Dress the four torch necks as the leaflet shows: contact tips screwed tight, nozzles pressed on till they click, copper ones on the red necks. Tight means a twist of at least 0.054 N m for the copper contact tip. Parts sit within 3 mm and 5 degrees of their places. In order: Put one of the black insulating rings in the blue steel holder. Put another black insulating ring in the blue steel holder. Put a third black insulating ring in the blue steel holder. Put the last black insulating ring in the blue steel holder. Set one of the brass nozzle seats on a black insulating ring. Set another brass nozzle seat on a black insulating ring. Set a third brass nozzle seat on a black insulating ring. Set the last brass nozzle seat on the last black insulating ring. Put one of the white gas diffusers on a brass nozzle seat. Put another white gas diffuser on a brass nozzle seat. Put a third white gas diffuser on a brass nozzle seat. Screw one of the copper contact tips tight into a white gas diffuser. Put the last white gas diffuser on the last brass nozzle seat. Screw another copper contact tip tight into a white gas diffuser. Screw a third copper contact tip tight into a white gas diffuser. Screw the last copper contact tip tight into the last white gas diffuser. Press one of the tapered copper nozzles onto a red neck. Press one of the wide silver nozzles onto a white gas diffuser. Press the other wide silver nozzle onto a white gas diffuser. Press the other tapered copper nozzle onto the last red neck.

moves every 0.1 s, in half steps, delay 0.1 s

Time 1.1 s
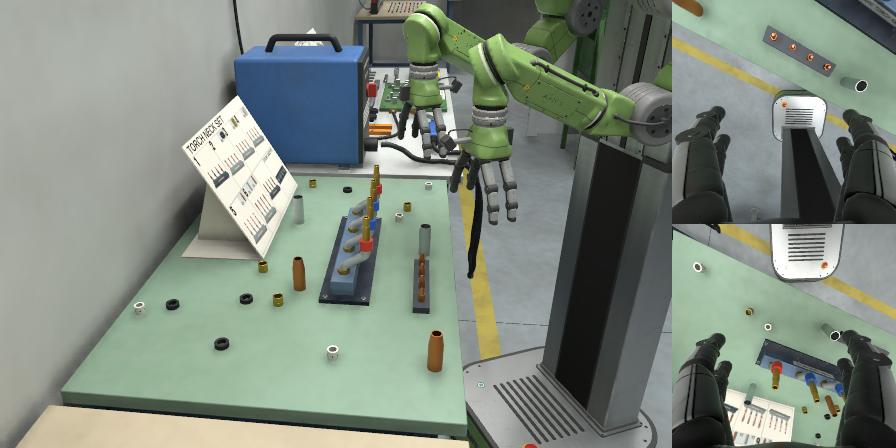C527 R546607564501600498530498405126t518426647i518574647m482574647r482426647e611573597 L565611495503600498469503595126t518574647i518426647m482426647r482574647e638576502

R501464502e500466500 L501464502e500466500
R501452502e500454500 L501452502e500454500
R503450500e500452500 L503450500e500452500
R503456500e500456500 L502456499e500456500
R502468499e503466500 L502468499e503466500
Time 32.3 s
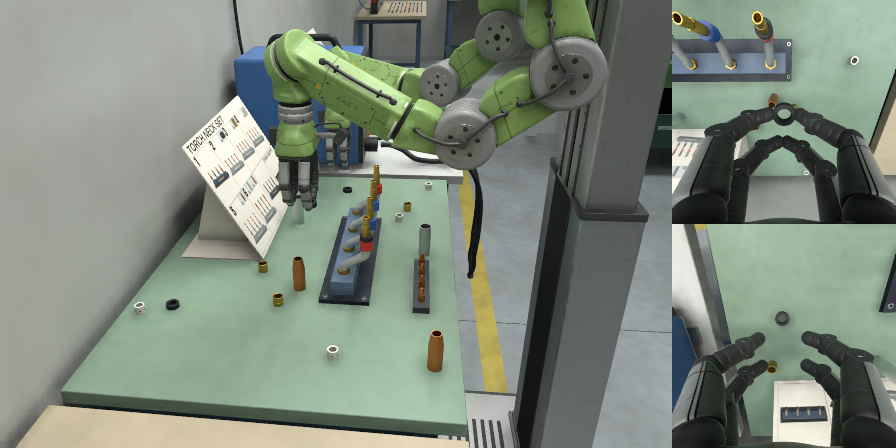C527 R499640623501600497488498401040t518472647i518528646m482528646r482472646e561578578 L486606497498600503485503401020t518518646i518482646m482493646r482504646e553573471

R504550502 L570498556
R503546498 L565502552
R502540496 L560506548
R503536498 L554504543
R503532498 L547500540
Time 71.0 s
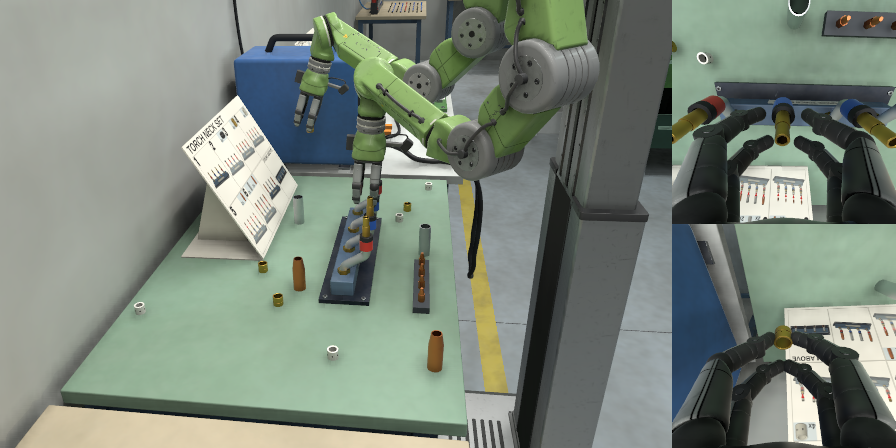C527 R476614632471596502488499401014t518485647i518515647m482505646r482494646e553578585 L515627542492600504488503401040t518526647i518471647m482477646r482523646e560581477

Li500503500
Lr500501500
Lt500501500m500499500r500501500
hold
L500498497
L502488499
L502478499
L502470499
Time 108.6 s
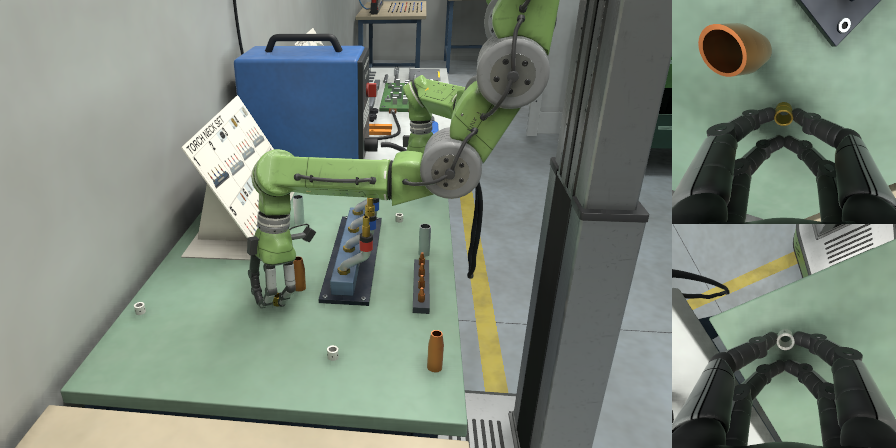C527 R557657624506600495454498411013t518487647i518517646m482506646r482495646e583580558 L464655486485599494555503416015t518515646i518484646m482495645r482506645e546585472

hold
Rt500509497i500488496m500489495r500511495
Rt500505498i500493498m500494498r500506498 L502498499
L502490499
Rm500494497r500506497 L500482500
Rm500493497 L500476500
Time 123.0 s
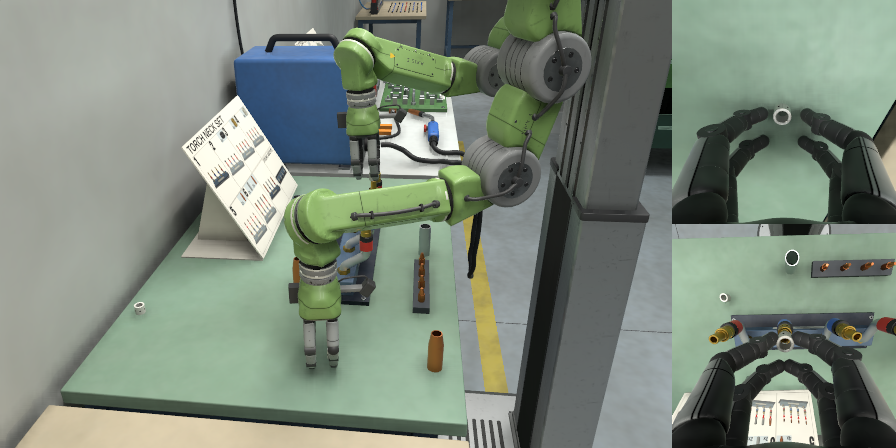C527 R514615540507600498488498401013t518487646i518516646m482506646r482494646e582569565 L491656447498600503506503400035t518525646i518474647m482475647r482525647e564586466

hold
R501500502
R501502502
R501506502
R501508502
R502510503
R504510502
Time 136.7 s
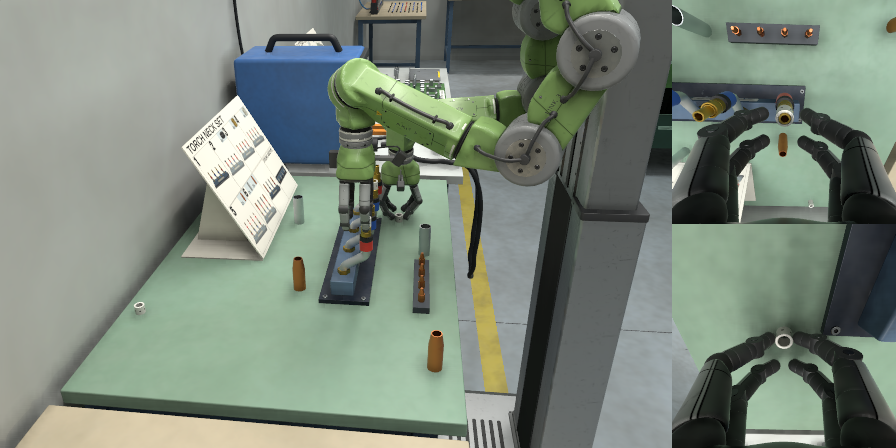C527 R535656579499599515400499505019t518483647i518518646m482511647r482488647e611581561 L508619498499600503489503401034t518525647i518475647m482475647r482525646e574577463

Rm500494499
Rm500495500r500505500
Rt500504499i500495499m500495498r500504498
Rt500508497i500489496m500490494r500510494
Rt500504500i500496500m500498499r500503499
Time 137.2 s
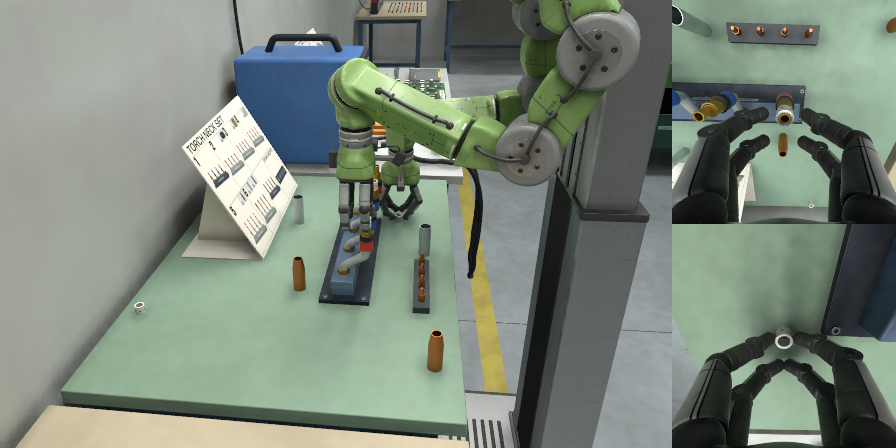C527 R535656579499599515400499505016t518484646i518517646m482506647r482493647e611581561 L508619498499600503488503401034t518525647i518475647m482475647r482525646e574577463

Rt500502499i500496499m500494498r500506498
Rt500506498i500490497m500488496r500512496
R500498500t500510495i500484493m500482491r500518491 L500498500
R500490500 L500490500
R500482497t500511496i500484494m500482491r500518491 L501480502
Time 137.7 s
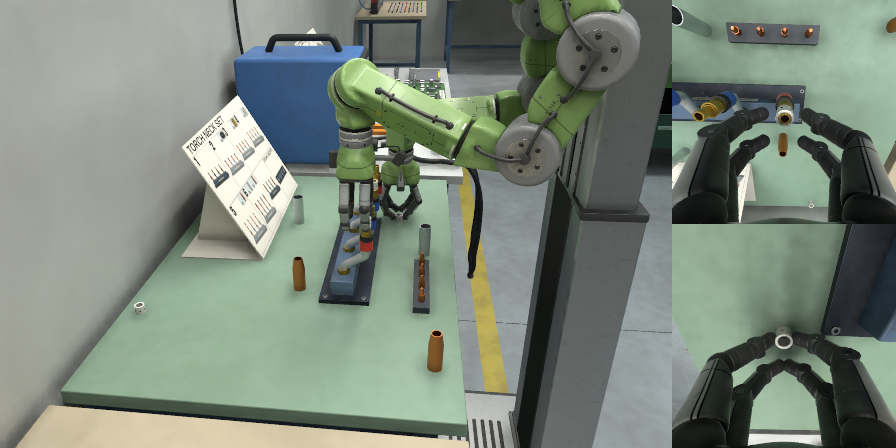C527 R535656579499599515400499505013t518486646i518515646m482505647r482494647e611581561 L508618498499600503488503401034t518525647i518475647m482475647r482525646e574576463

R500478497i500485494 L501472502
R500474500 L497468500
R503466500 L486470498
R503460498 L472476495
R500454500 L458486488500500503500
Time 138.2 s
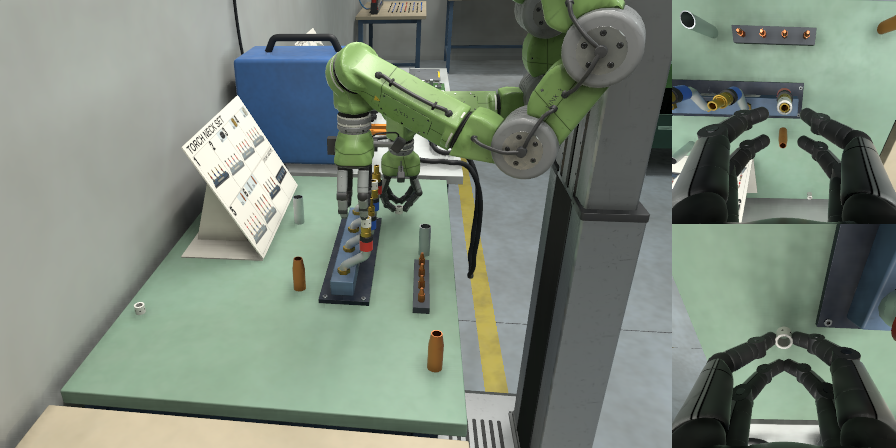C527 R535648578499599515400498505013t518486646i518515646m482505647r482494647e612580561 L506611498499600503488503401034t518525647i518475647m482475647r482525646e570573465

R501452502 L446494486501500504500
R498446501 L439498489501500504500
R497440500 L433498488500500507500
R499434498 L428498487501500509500
R500432497 L426498485501500512500
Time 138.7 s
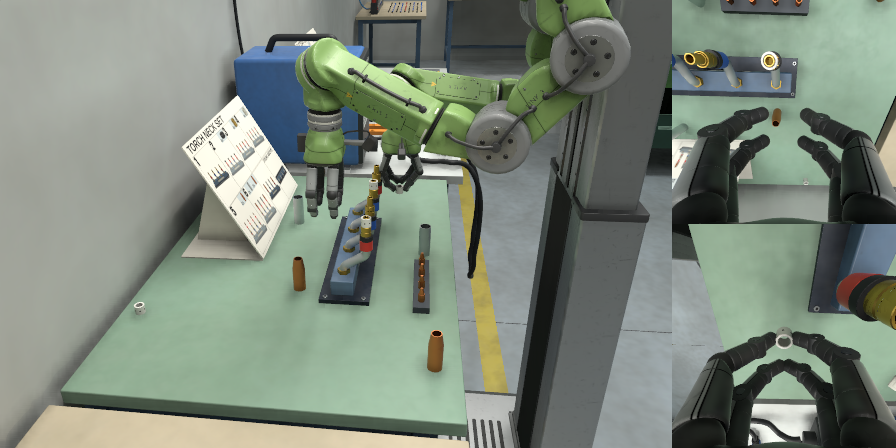C527 R535634578499599515400498505011t518487646i518514645m482505647r482494647e612578561 L490610494495600504488503401034t518525647i518475647m482475647r482525646e559574469

R500438500500490500500 L421496484502500513500
R502446503500480500500 L416496485503500515500
R502456503500472497500 L414498485501500516500
R503464500500466497500 L412500486503500518500
R503470500500464500500 L411500484503500518500
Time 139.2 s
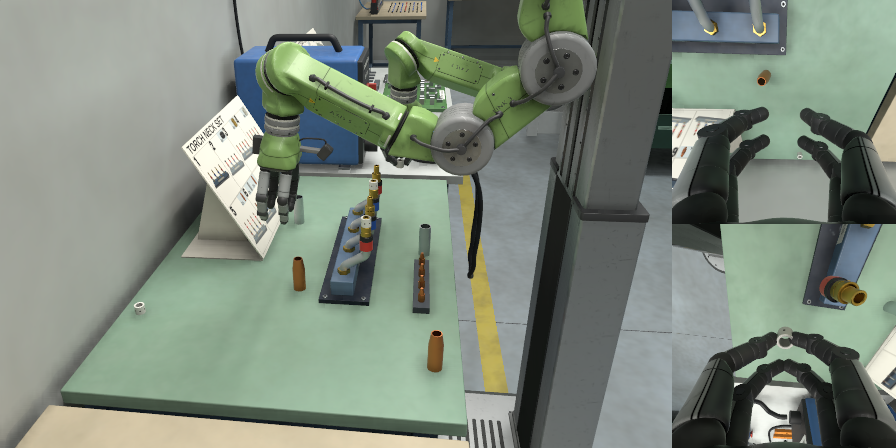C527 R535619579497599515401499488010t518487646i518513645m482505647r482494647e612575561 L467610490483598505488503401034t518525647i518475647m482475647r482525646e545575471

R503472500500464500500e511480495 L411498484503500518500
R500474497500466500500 L414498489503500518500
R497476495500466500500 L418500494501498516500
R492482491500464500500 L418502494503498515500
R488486489500464500500e491506508 L416502495503500515500
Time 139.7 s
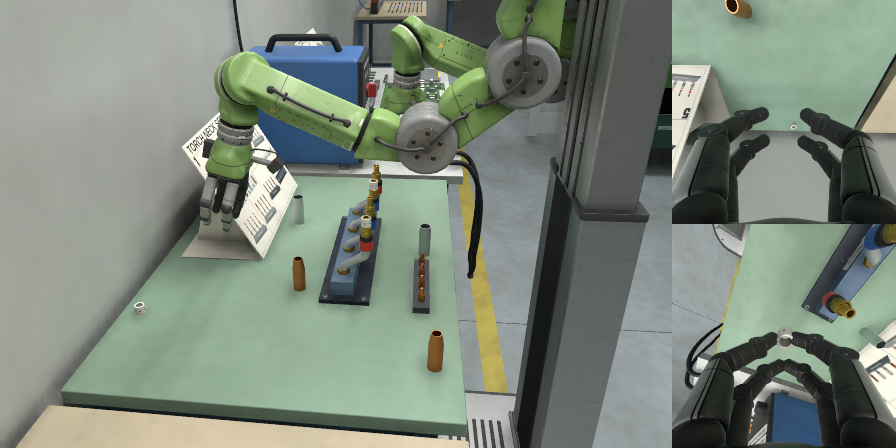C527 R534611578492599513410498456010t518487646i518513645m482505647r482494647e613571561 L443610486470595507488503401034t518525647i518475647m482475647r482525646e530573472

R485492486500466500500 L422500496502500513500e455482502
R484496484500466500500 L427500497501500512500
R484496487500466500500 L432500496501500509500
R486498488500464500500 L436504496
R484498487498464501500 L441500495501500504500
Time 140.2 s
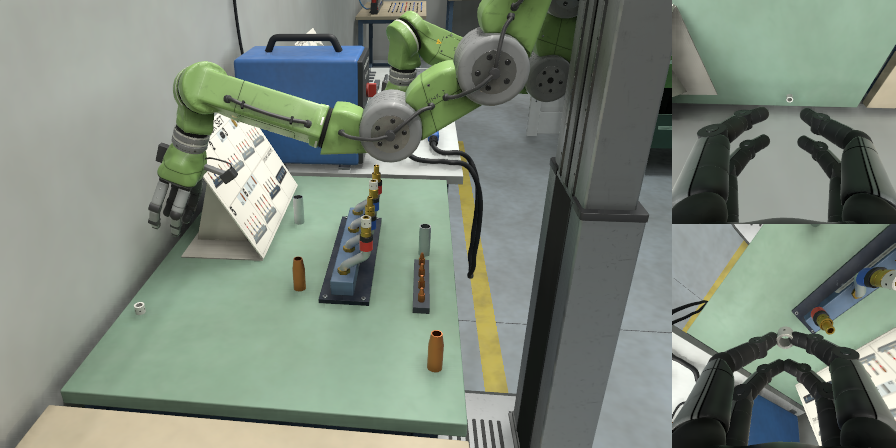C527 R530610574489599510430499429010t518487646i518513645m482505647r482494647e610571563 L421611485463593508487503401034t518525647i518475647m482475647r482525646e516566472

R483500485498466501500 L444500497
R483500485501466502500 L448500499
R483498483501464502500 L454498500
R481498484500464500500 L461500503
R481498484498466501500 L466500504
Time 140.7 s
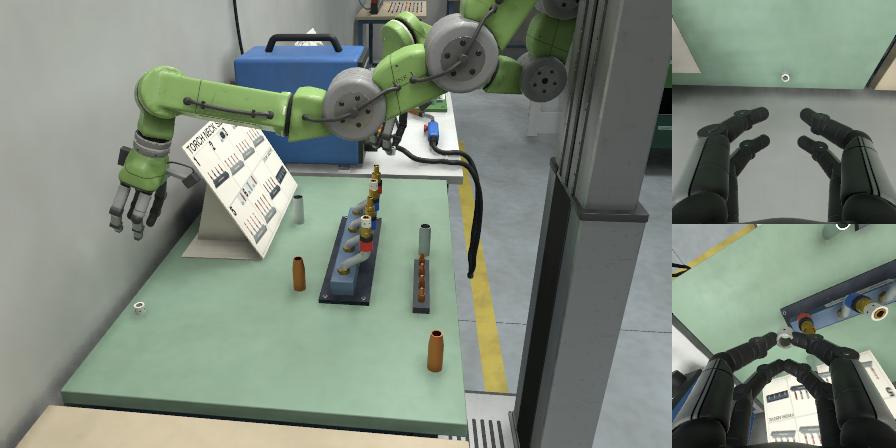C527 R525610569486599506457499410010t518487646i518513645m482505647r482494647e607572564 L406611483462592508487503401034t518525647i518475647m482475647r482525646e504556472

R479498483498466501500 L472500502
R475498481500466500500 L478500500
R475500481500472500500 L486500500
R479504483500480500500 L490500500
R488508489 L496500501
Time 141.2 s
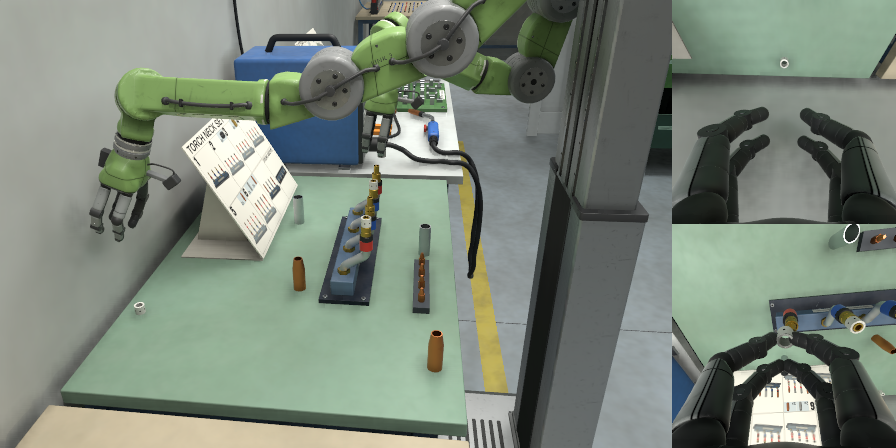C527 R518610564485599501485499401010t518487646i518513645m482505647r482494647e601573565 L400612484462592508487503401034t518525647i518475647m482475647r482525646e498550473

R497510495498498501500
R500510497
R502508499
R502506499
R500504500
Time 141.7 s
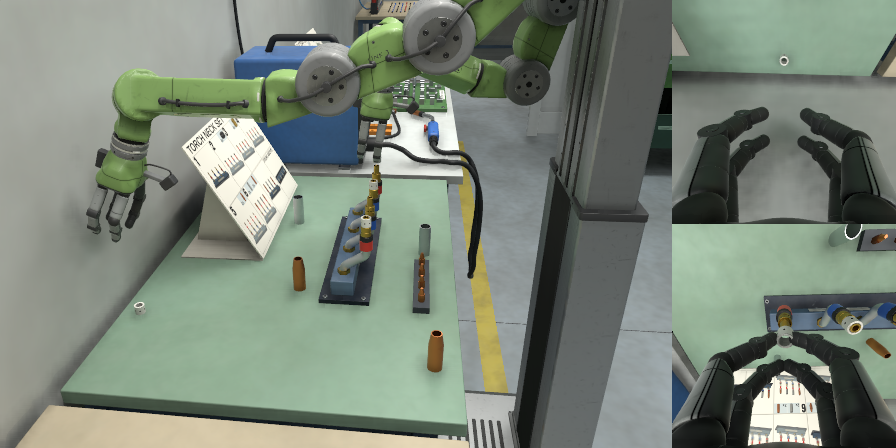C527 R517613563485599500488498401010t518487646i518513645m482505647r482494647e600574565 L399612484462592508487503401034t518525647i518475647m482475647r482525646e497550473

hold
hold
R503500500
hold
hold
hold
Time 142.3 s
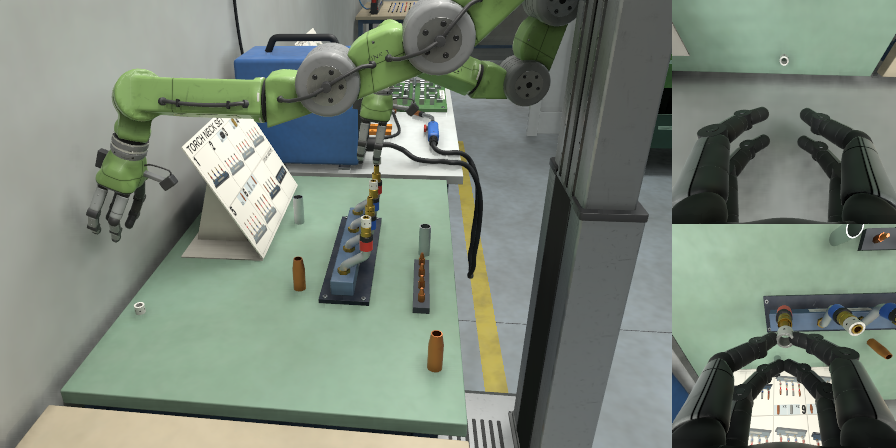C527 R517613563485599500488498401010t518487646i518513645m482505647r482494647e600574565 L399612484462592508487503401034t518525647i518475647m482475647r482525646e497550473

hold
R500500500i500488496m500483492r500517492
Rt500508497i500490497m500485493r500515493
R500500500t500507497i500492497m500486494r500514494
Rt500506497i500492497m500487494r500513494
Rt500505498m500488495r500512495
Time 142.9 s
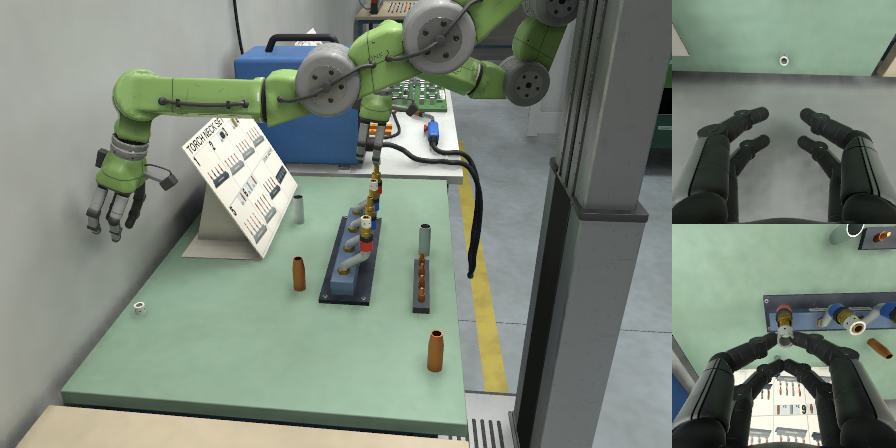C527 R516614563485599500488498401011t518488646i518514646m482505647r482494647e600574565 L399612484462592508487503401034t518525647i518475647m482475647r482525646e497550473

R503500500i500493498
Rm500489495
Rt500504498r500511495
hold
hold
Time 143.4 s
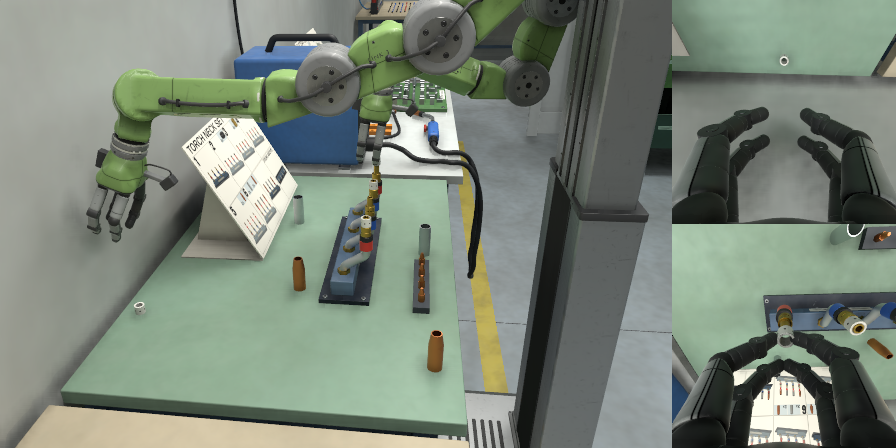C527 R516614563485599500488498401011t518487646i518514646m482505647r482494647e600574565 L399612484462592508487503401034t518525647i518475647m482475647r482525646e497550473

hold
R503500500m500490495
R504504502
R503506500
R502506499
R502506499
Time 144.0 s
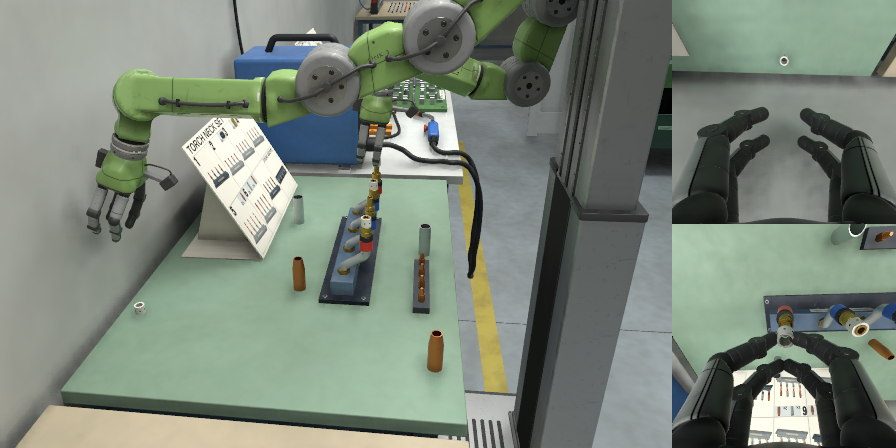C527 R516615563485599500488498401011t518487645i518514646m482505647r482494647e600575565 L399612484462592508487503401034t518525647i518475647m482475647r482525646e497550473

R504506499
R504504499
R503504500
hold
hold
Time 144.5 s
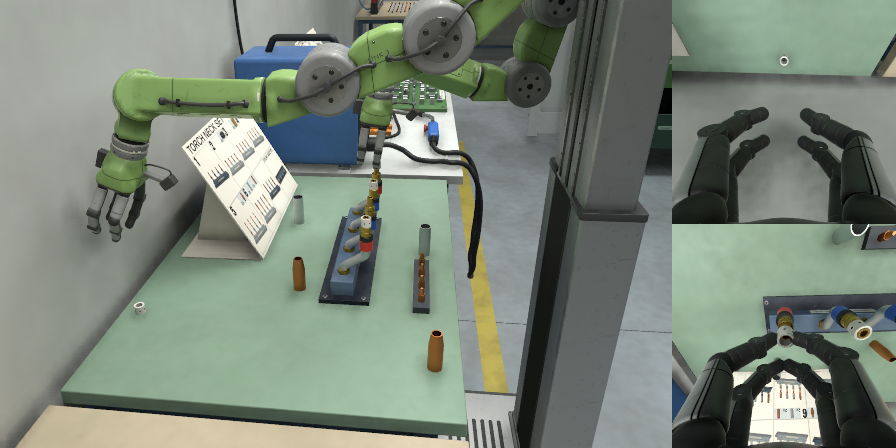C527 R516616563485599500488498401011t518487645i518514646m482505647r482494647e601575565 L399612484462592508487503401034t518525647i518475647m482475647r482525646e497550473

hold
hold
hold
R504500499
hold
hold
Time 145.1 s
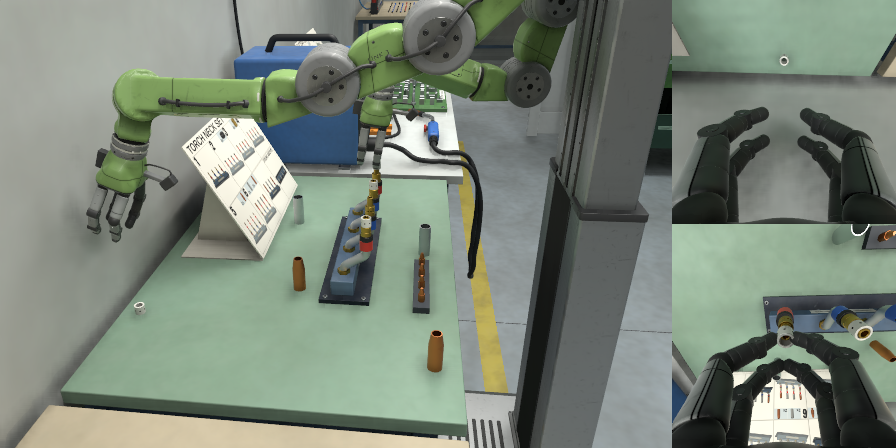C527 R517616563485599500488498401011t518487645i518514646m482505647r482494647e601575565 L399612484462592508487503401034t518525647i518475647m482475647r482525646e497550473

hold
R501502502
R501504502
R503506500
R502506499t500503499i500493497
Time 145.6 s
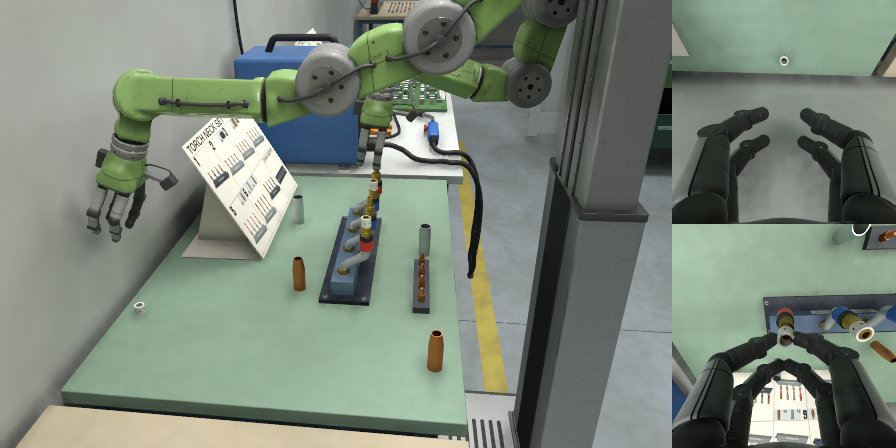C527 R516617563485599500488498401011t518487645i518515646m482505647r482494647e601575565 L399612484462592508487503401034t518525647i518475647m482475647r482525646e497550473

R502506499
R503506500
R503506500
R502504499
R502502499
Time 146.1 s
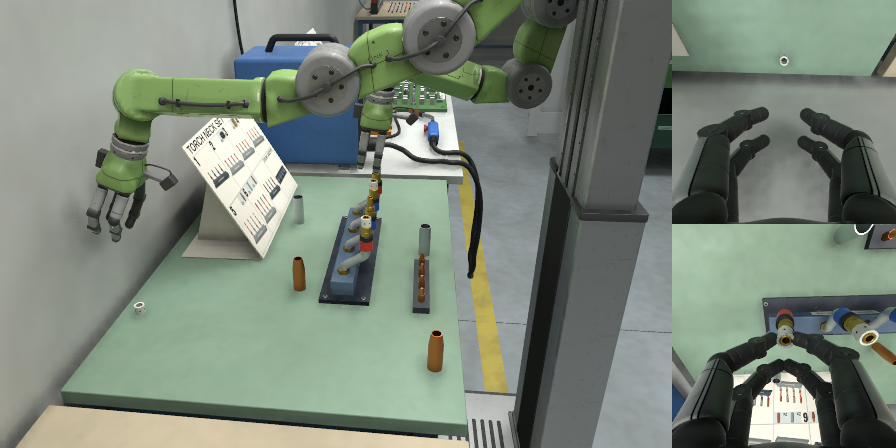C527 R517619563485599500488498401011t518487646i518514646m482505647r482494647e601576565 L399612484462592508487503401034t518525647i518475647m482475647r482525646e497550473

R503500500
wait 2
Rt500503499i500495498m500492497r500508497
Rt500501500i500498500m500497499r500503499
Rt500499500i500501500m500501500r500499500
Ri500501500m500501500r500499500
Rt500498500i500502500m500502500r500498500
Rt500497500i500502500m500502500r500498500
Rt500494500i500506500m500507499r500493499
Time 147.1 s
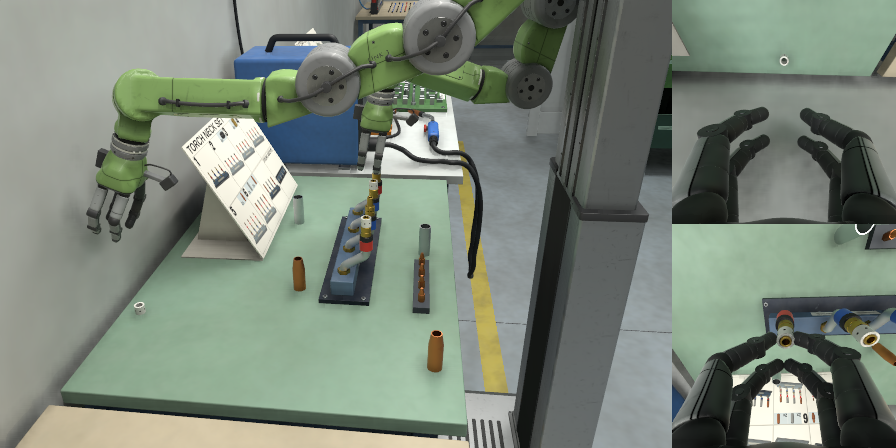C527 R517619563485599500488498401015t518485646i518516646m482507648r482492648e602576565 L399612484462592508487503401034t518525647i518475647m482475647r482525646e497550473

Rt500491500i500509500m500515499r500485499
Ri500507500m500514499
Rt500497501i500503500
Rm500505500r500496500
Ri500499500
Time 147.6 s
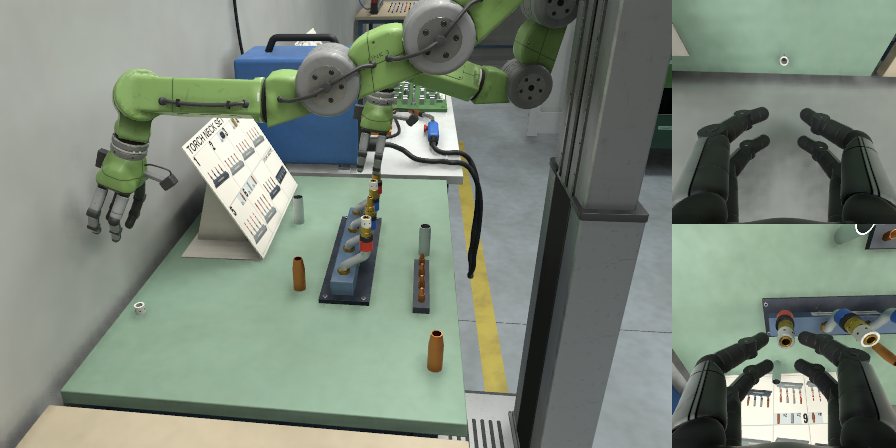C527 R517619563485599500488498401032t518476646i518524646m482522646r482477647e602576565 L399612484462592508487503401034t518525647i518475647m482475647r482525646e497550473

Rt500501500
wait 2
R503490500
R503478500
R503472500500498500500
R503470500502496499500
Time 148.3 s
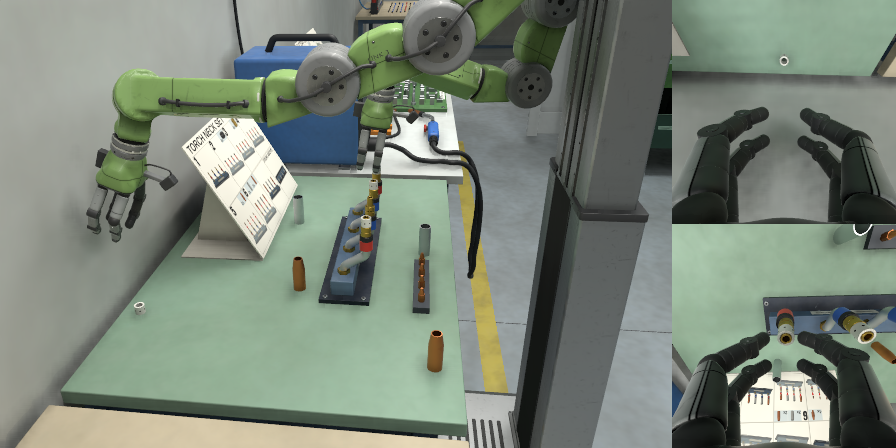C527 R517616563485599500488498401030t518477647i518523646m482523646r482477647e601575565 L399612484462592508487503401034t518525647i518475647m482475647r482525646e497550473

R503470498502484499500
R505474494500468500500
R509482489499462498500
R511488485500462497500t500502500i500498500m500498500r500502500
R512496482500462497500t500504499i500496499m500496499r500505499
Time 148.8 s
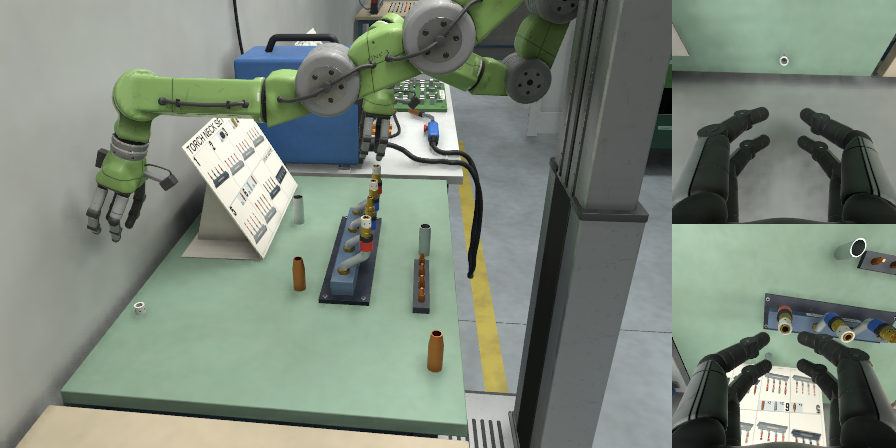C527 R518610561486599497511498401030t518477647i518523646m482523646r482477647e601572565 L399612484462592508487503401034t518525647i518475647m482475647r482525646e497550473

R511498480500462500500t500502500i500499500m500498500r500502500
R510498483500462500500t500503499i500496499m500496499r500505499
R511498485499462498500t500499501i500500501m500501501r500499501
R511498485499464498500
R510498483502464499500e498502504
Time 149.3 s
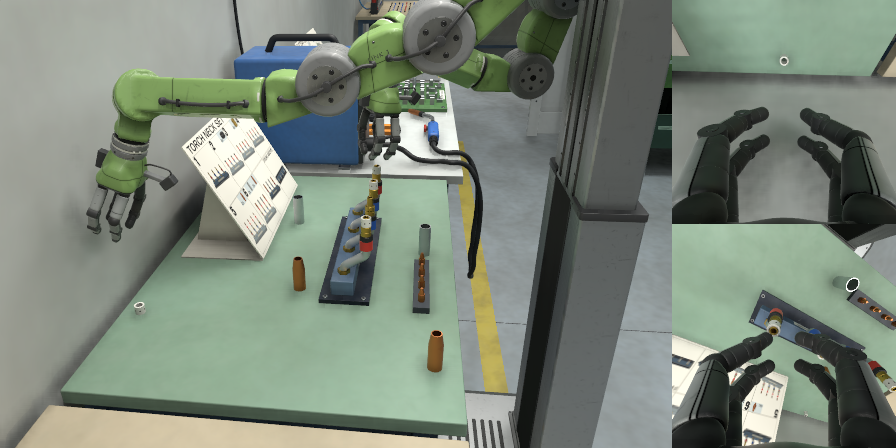C527 R521609557489599492546498411024t518480646i518520646m482520646r482481646e602570566 L399612484462592508487503401034t518525647i518475647m482475647r482525646e497550473

R511500485502462499500r500499500e495504503
R510500486500462500500
R510500486500462500500
R508500487502462499500
R509498489502462499500
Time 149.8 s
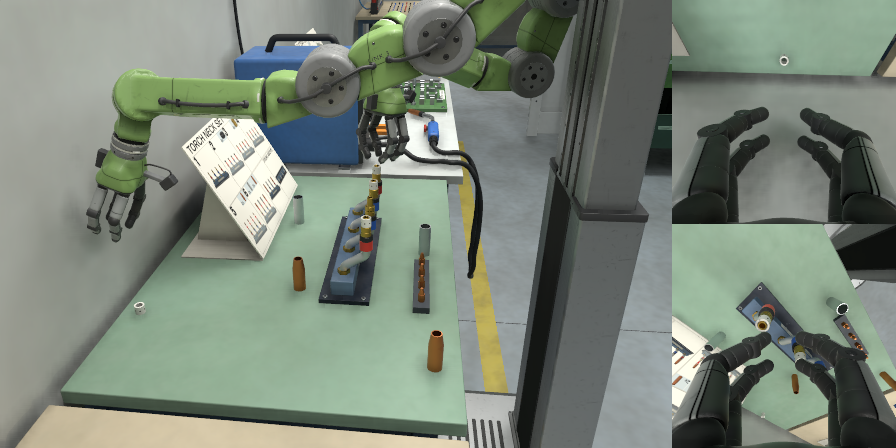C527 R524609553493599490574499433026t518479647i518521647m482521647r482479647e602570567 L399612484462592508487503401034t518525647i518475647m482475647r482525646e497550473

R510500490502462499500e494502502
R509500489500464500500
R508498487500464500500
R510498486502462499500
R508498487502462499500
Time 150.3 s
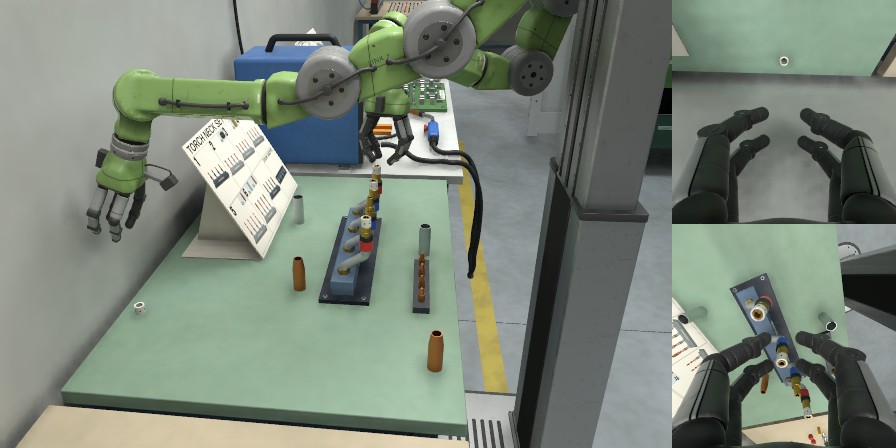C527 R526609550497599490593499463026t518479647i518521647m482521647r482479647e601569568 L399612484462592508487503401034t518525647i518475647m482475647r482525646e497551473

R509500489500462500500
R509500489500462500500
R508500487502464499500e492500503
R506500488502464499500e490504502 Le497492500
R506500488500462500500
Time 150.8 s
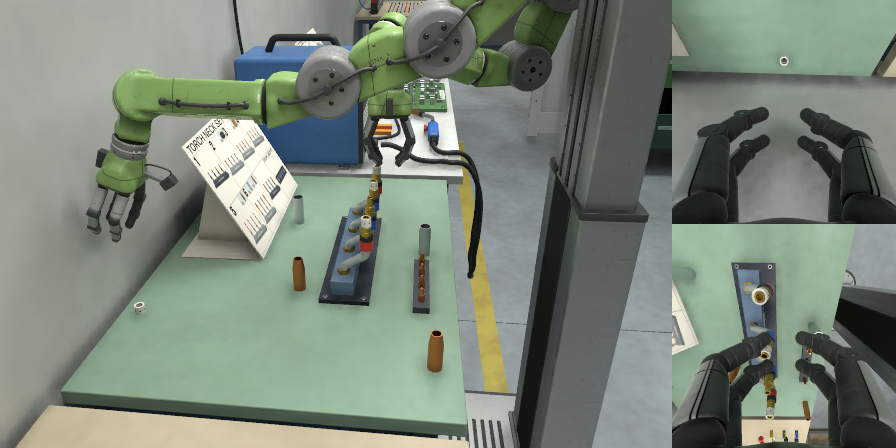C527 R528609547502600491600498498026t518479647i518521647m482521647r482479647e600568569 L399612484462592508487503401034t518525647i518475647m482475647r482525646e497550473

R506500488500462500500
R509500489501462502500
R509498489501462502500
R509496489501462502500
R511498488502464499500e492502503
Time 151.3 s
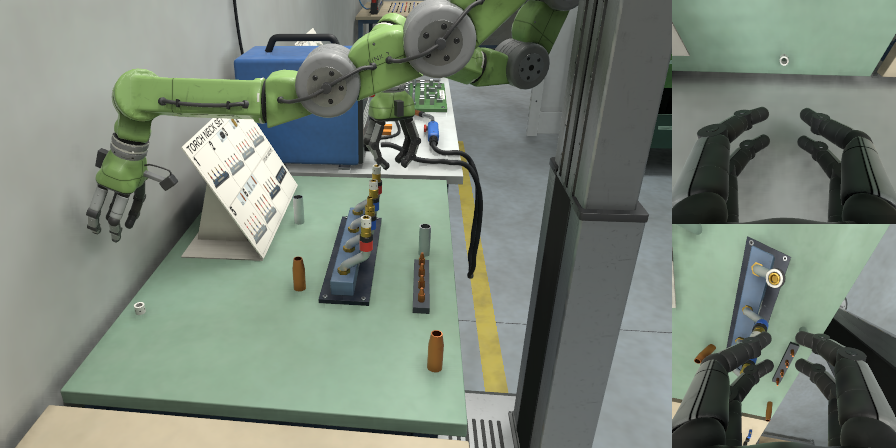C527 R529609544504600493594498534026t518479647i518521647m482521647r482479647e599565570 L399612484462592508487503401034t518525647i518475647m482475647r482525646e497550473

R508498487500464500500
R508498487500462500500
R508498487501462502500
R509498489501462502500
R512498489501462502500
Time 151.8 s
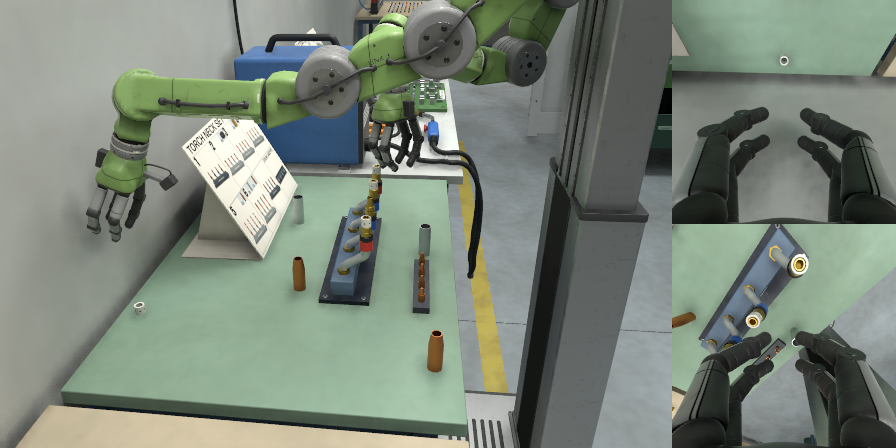C527 R531609541506600496576498565026t518479647i518521647m482521647r482479647e598564572 L399612484462592508487503401034t518525647i518475647m482475647r482525646e497550473

R511498488501464502500e495504503 Le498496501
R511500488500464500500e492506503
R508500487500462500500
R508500487501462502500
R509500489501462502500
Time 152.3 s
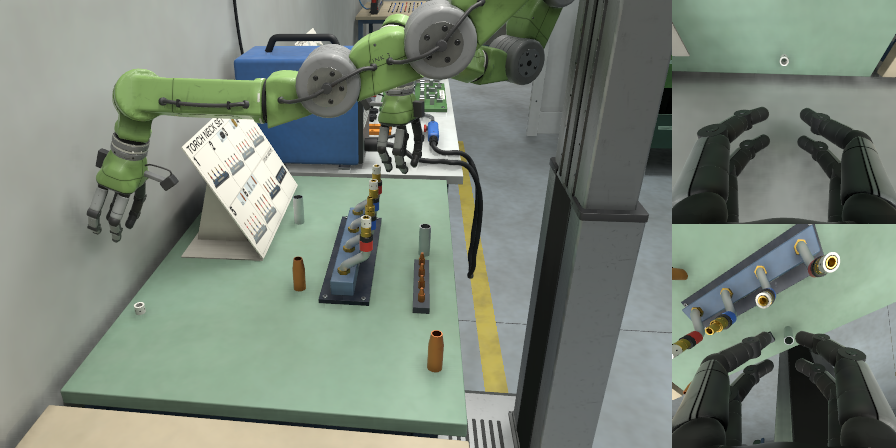C527 R533609538506600499548498587026t518479647i518521647m482521647r482479647e597564573 L399612484462592508487503401034t518525647i518475647m482475647r482525646e497550473

R509500489498462501500e498504504 Le498496501
R511500488498464501500e496508505
R511500488501464502500
R511500488501462502500
R510500486498462501500
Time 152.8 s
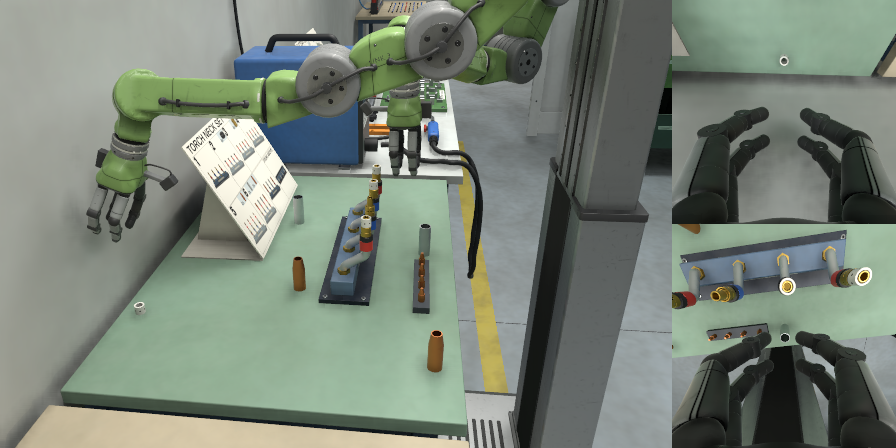C527 R535609535504600502515498599026t518479647i518521647m482521647r482479647e596564575 L399612484462592508487503401034t518525647i518475647m482475647r482525646e497550473

R510498486498462501500e494506502 Le497496500
R510498486500462503500
R510498486500464503500
R511498488500464500500
R511498488500462500500e494502502 Le497496500
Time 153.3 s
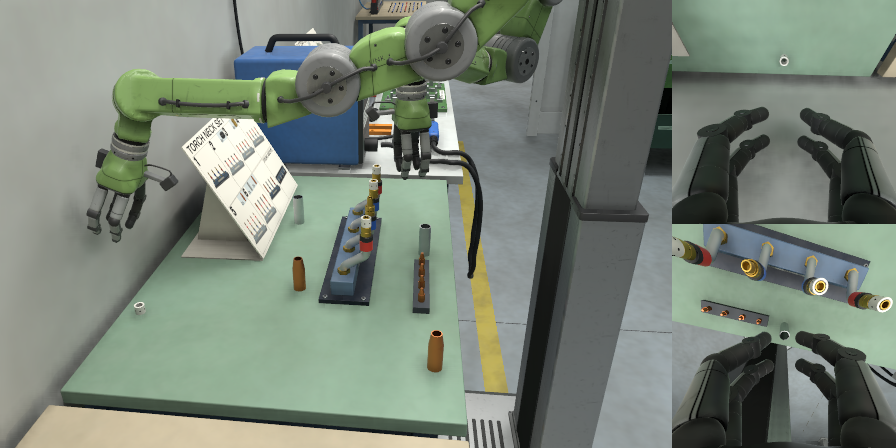C527 R537609532502600502479498598026t518479647i518521647m482521647r482479647e595564576 L399612484462592508487503401034t518525647i518475647m482475647r482525646e497550473

R510500486498462501500e493508500 Le497494500
R509500484498462501500e494504502
R510500486498462501500
R510498486498462501500
R511498488501464502500
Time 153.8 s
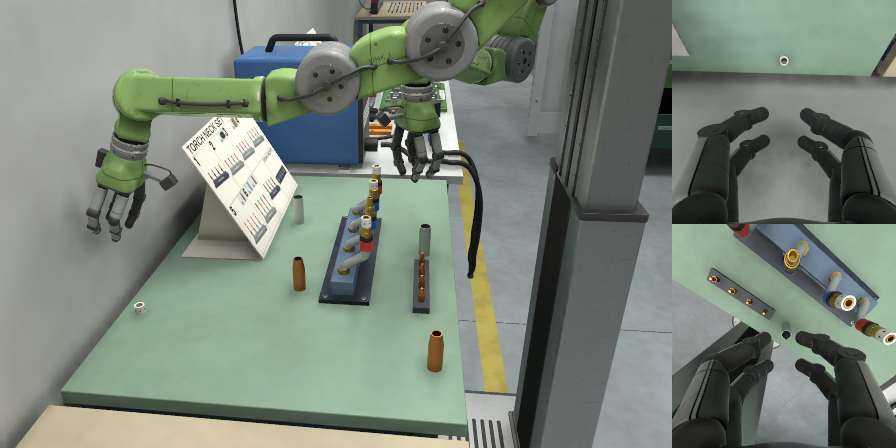C527 R539609528500600502446499584026t518479647i518521647m482521647r482479647e594564577 L399612484462592508487503401034t518525647i518475647m482475647r482525646e497549473

R512498486500464503500
R513500484498462501500
R515500483497462500500
R515498483498464501500
R515498483498466501500
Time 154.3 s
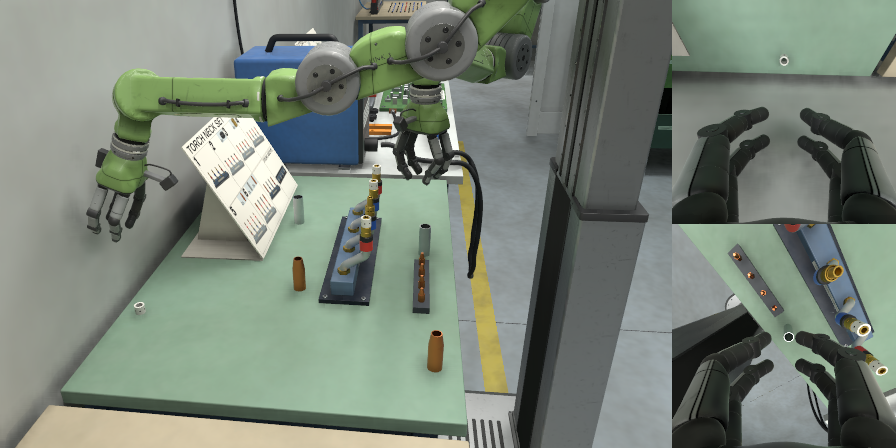C527 R541609523499600501420498560026t518479647i518521647m482521647r482479647e592563578 L399612484462592508487503401034t518525647i518475647m482475647r482525646e497549473

R513500484500474500500
R510500486500482500500
R504498492498490501500
hold
R503500500
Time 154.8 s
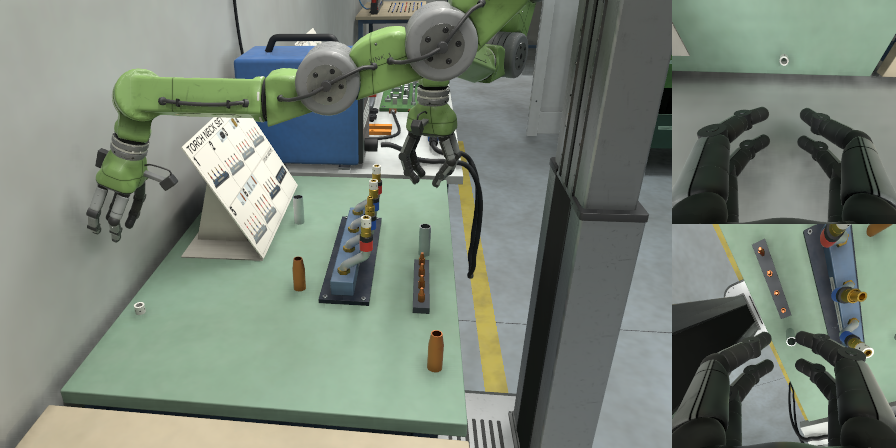C527 R543608520498600500410498544026t518479647i518521647m482521647r482479647e591563578 L399612484462592508487503401034t518525647i518475647m482475647r482525646e497549473

hold
hold
R503506500e499498498 L503504500e497510500
R503518500 L503516500e497522500
R503530500e499538496 L503530500e500532500
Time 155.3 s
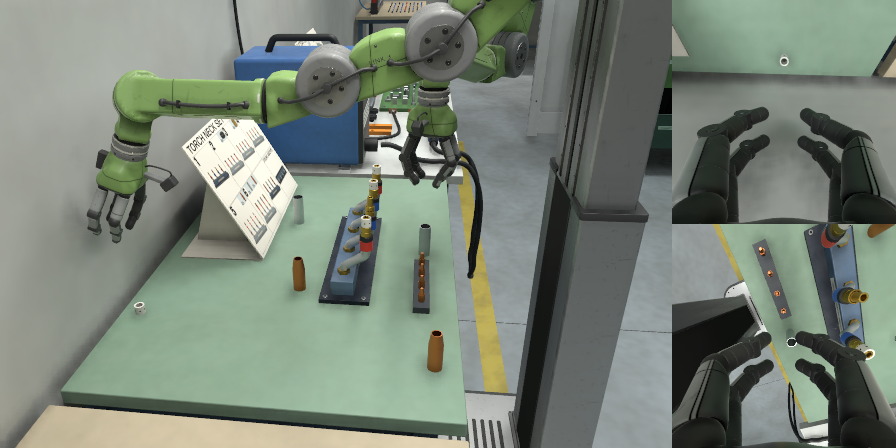C527 R543611520498600500410498544026t518479647i518521647m482521647r482479647e591564579 L399614484462592508487503401034t518525647i518475647m482475647r482525646e497552473

R502542499e497552495 L502540499e497542500
R500552500e498554497 L502550499e497550500
R501558502e500554497 L502556499e497548500
R503556500e502552499 L503558500e497544500
R503548500e499546498 L504548499e497544500
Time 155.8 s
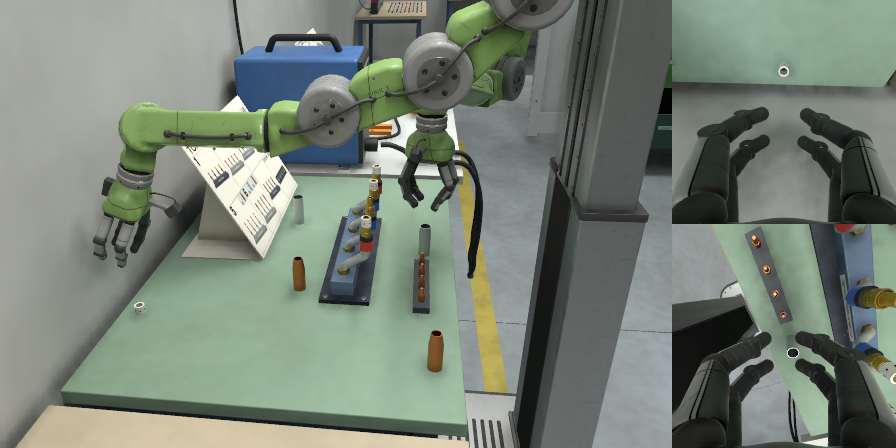C527 R543625520498600500410498544026t518479647i518521647m482521647r482479647e591578579 L399629484462592508487503401034t518525647i518475647m482475647r482525646e497564473

R502544499500500500500e499544498 L503542500e497544500
R502542499e498544497 L503538500e497542500
R502540499e499544498 L503540500e497540500
R503540500e500542500 L502540499e497540500
R503542500e500542500 L503540500e497542500
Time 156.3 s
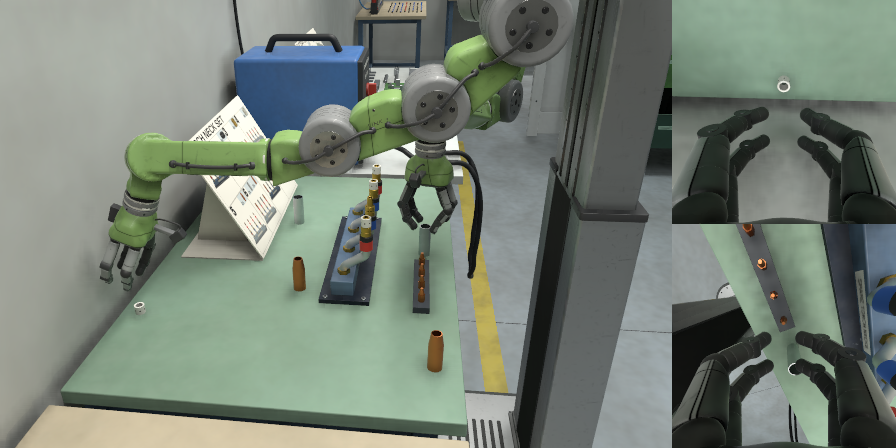C527 R543637520498600500410498544026t518479647i518521647m482521647r482479647e591590578 L399641484462592508487503401034t518525647i518475647m482475647r482525646e497576473

R503542500e499544498 L503540500e497542500
R503538500e499542498 L503536500e497540500
R502526499e498534497 L502526499e499538498
R502514499 L502510499e499522498
hold
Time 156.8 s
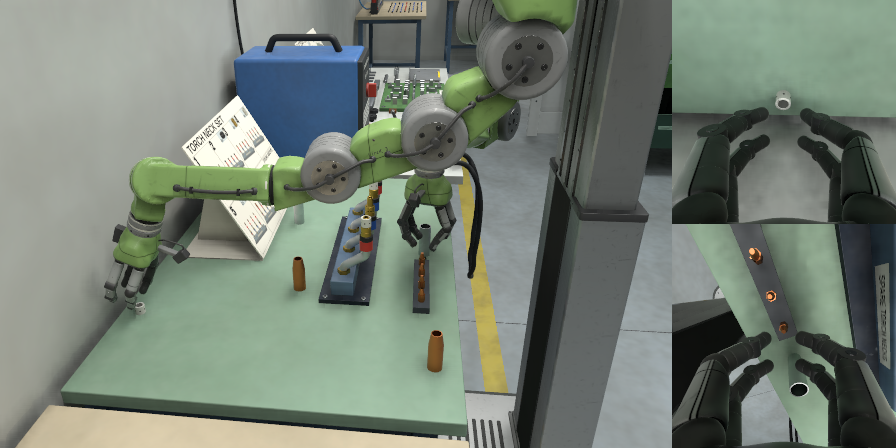C527 R543645520498600500410498544026t518479647i518521647m482521647r482479647e591600578 L399649484462592508487503401034t518525647i518475647m482475647r482525646e497587473

R503500500 L503498500
hold
hold
L503500500
R500504500 L503502500
R500508500 L503506500
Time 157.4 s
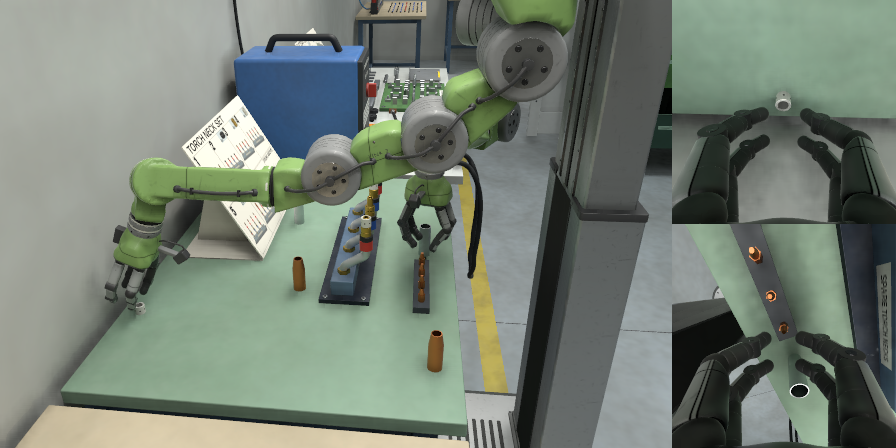C527 R543645520498600500410498544026t518479647i518521647m482521647r482479647e591600578 L399649484462592508487503401034t518525647i518475647m482475647r482525646e497587473

R502512499 L504510502
R502514499 L504512502
R503514500 L503510500
R503516500 L502508499
R502516499 L500508500
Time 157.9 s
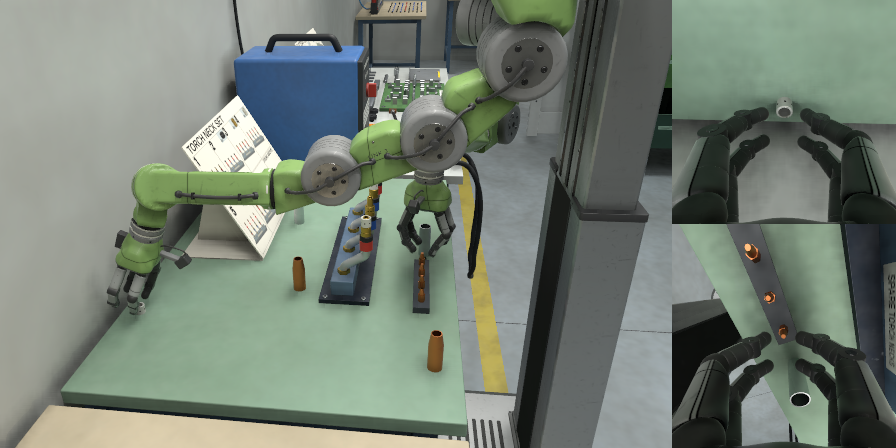C527 R543649520498600501410498544026t518479647i518521647m482521647r482479647e591601579 L399652484462592508487503401034t518525647i518475647m482475647r482525646e497587473

R502514499 L501508502
R503514500 L503506500
R503514500 L504504499
R503510500
R500508500 L503500500
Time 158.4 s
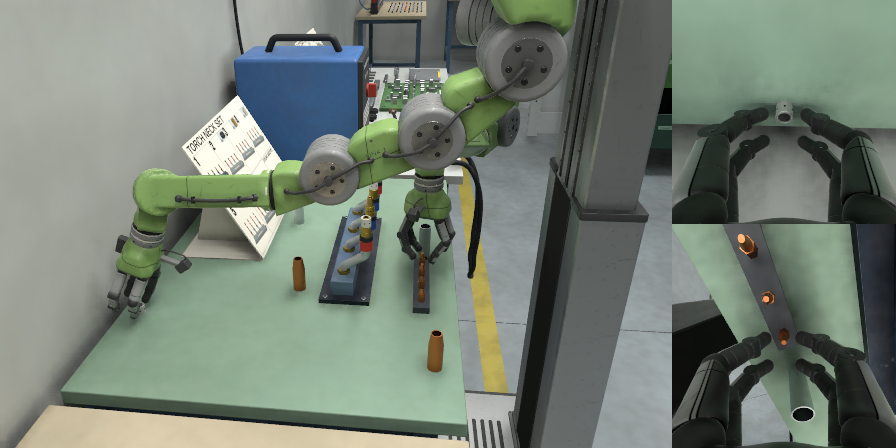C527 R543653520498600501410498544026t518479647i518521647m482521647r482479647e592603579 L399654484462592508487503401034t518525647i518475647m482475647r482525646e497587473

R500508500
R503506500
R503504500
hold
hold
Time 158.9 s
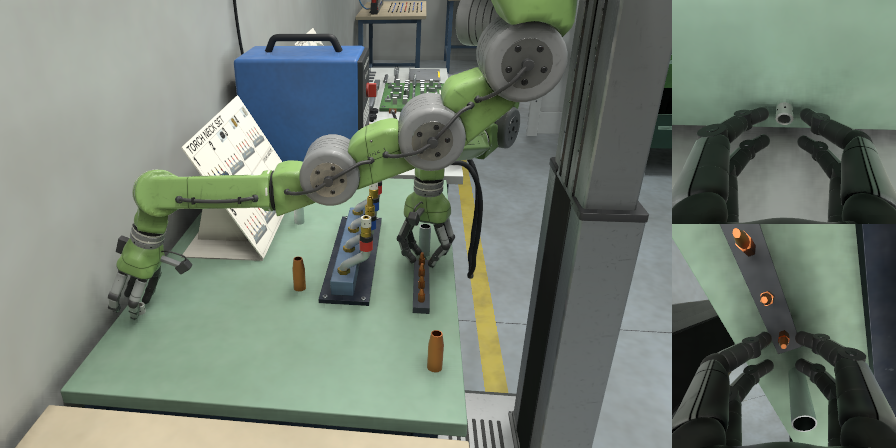C527 R543655520498600501410498544026t518479647i518521647m482521647r482479647e592604579 L399654484462592508487503401034t518525647i518475647m482475647r482525646e497587473

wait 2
R500498500
R500496500
hold
R502498499
R502500499t500504500i500497500m500497500r500503500 Lt500497500i500503500m500504500r500498500
Rt500506500i500495500m500494500r500505500 Lt500495500i500505500m500506500r500495500
